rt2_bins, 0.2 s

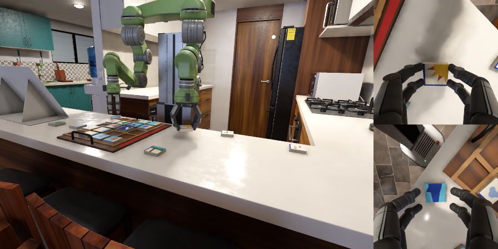R 321 -142 1007, 0 1 -100, 76 65 1, 59, tips 19 -38 147, 18 38 147, -18 38 146, -18 -38 146. L 422 335 1011, 0 0 -100, -56 83 0, 46, tips 18 31 146, 18 -31 146, -18 -31 147, -18 31 146. Base. Camera 1120 675 1225, -87 -42 -26, -44 90 2

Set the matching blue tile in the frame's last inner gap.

0 128 128 128 128 128 128 135 128 128 128 128 128 128 128 128 128 128 128 128 143 99 128 128 128 117 191 128 128 128 128 128 128 128 128 128 128 128 128 128 128 128
